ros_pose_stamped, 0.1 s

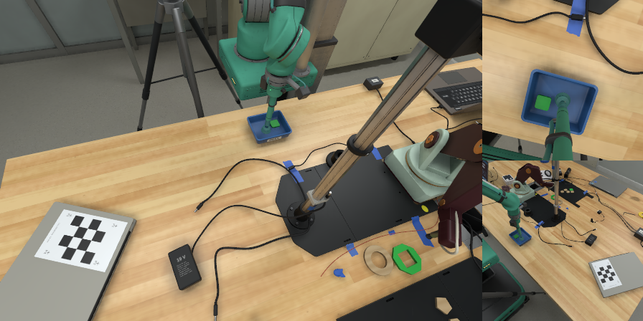R 158 379 4, 0 0 -100, 90 43 0, 0. Camera 423 807 594, -21 -49 -85, -95 32 5
pose: {position: {x: 0.1579, y: 0.3793, z: 0.0036}, orientation: {x: 0.534, y: 0.845, z: 0.001, w: 0.001}}
gripper: {position: 0.0000}

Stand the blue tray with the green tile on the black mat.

pose: {position: {x: 0.1585, y: 0.3793, z: 0.0101}, orientation: {x: 0.534, y: 0.845, z: 0.000, w: 0.003}}
